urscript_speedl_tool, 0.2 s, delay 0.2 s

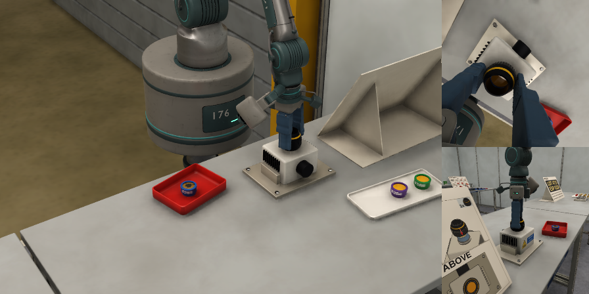R 152 972 1524, 1 100 0, -53 0 -85, 55. Base. Camera 1082, -1 54 84, 100 1 0

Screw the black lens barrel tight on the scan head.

speedl(in_tool([-0.014, -0.002, -0.002, -0.01, 0.01, 0.56]), a=5)
rq_move(128)
set_base([0.000, 0.000, 0.00])
